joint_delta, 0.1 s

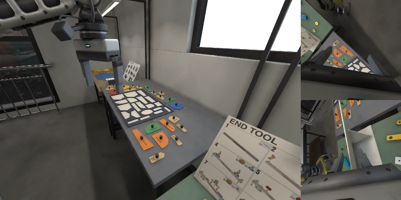R joints 104 52 -108 70 -35 81 -41, 509 -240 260, -8 70 -71, 77 -42 -49, 44. L joints 157 60 -126 104 -55 107 39, 345 313 412, 0 0 -100, 0 100 0, 110. Torso joints 447. Base. Head 27 27. Camera 121 42 530, 79 41 -46, 46 -89 0

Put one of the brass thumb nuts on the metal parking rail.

R493500500512497484503500 B500500500
